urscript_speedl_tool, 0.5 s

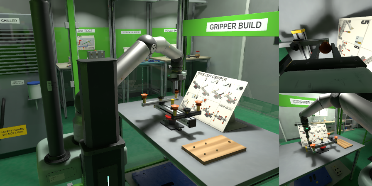R 232 354 1357, 1 100 -1, 89 0 45, 38. Base. Camera 518, 0 26 97, 100 1 0

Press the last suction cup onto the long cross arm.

speedl(in_tool([0.000, -0.001, 0.006, 0.00, -0.01, 0.00]), a=5)
rq_move(125)
set_base([0.000, 0.000, 0.000])
